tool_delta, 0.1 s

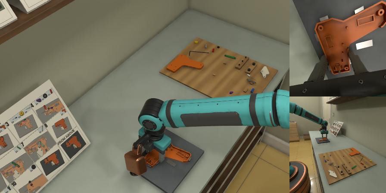R 1 1029 682, 0 100 0, 76 0 -65, 51. Camera 1060, -3 73 69, 100 4 0

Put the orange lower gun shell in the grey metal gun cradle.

R501500500500500500514
